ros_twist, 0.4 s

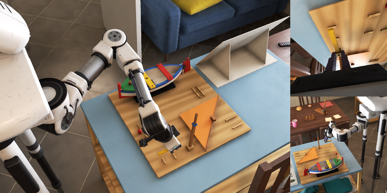R 620 -163 102, 43 0 -90, -1 100 0, 16. Base. Camera 243 -633 1073, 30 58 -76, 88 -47 -1

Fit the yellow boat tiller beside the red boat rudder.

twist: {linear: {x: 0.085, y: 0.113, z: 0.175}, angular: {x: 0.00, y: 0.00, z: 0.00}}
gripper: {position: 0.008}
cmd_vel: {linear: {x: 0.000, y: 0.000}, angular: {z: 0.000}}
